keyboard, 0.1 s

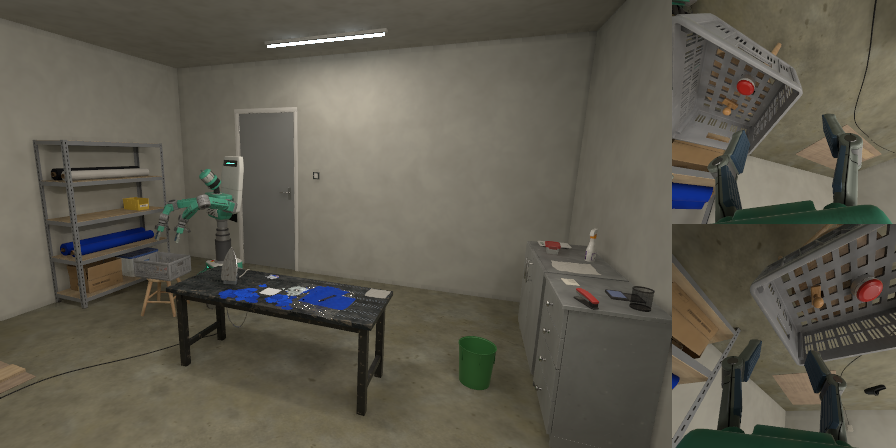R -1726 835 3436, -28 94 -22, 61 0 -79, 55. L -1434 797 3199, -30 94 -16, 49 0 -87, 85. Base. Camera 1512, 0 19 98, 100 -1 0

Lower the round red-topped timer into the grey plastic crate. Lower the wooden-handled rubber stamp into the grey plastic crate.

R> a4 r16 w13 q3
